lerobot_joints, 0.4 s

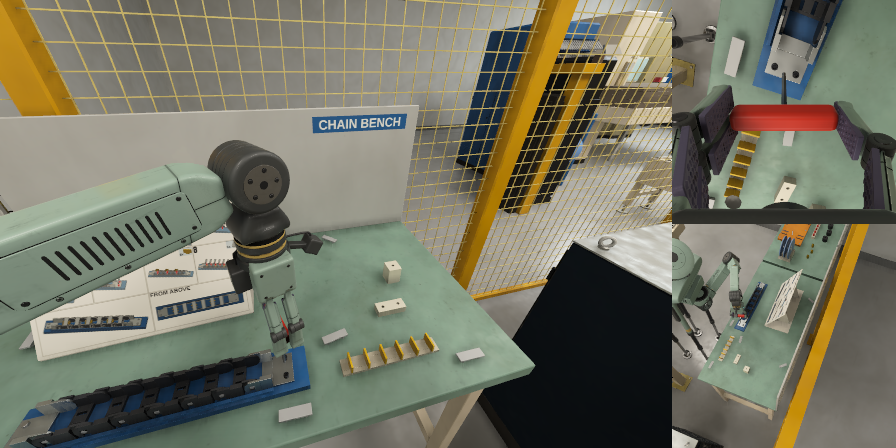R joints -70 115 57 128 50 98 8, 516 -29 161, 0 0 -100, 97 22 0, 79. Torso joints 610. Base. Head -20 31. Camera 241 -31 502, 80 -29 -52, -34 -94 0
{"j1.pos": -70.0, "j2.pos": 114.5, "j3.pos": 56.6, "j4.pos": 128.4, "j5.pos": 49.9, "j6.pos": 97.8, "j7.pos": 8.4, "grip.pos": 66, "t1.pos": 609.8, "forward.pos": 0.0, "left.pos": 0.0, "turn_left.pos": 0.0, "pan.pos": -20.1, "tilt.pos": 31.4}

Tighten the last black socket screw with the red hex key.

{"j1.pos": -69.4, "j2.pos": 114.5, "j3.pos": 57.3, "j4.pos": 127.5, "j5.pos": 50.6, "j6.pos": 98.0, "j7.pos": -32.8, "grip.pos": 58, "t1.pos": 609.7, "forward.pos": 0.0, "left.pos": 0.0, "turn_left.pos": 0.0, "pan.pos": -20.1, "tilt.pos": 31.4}
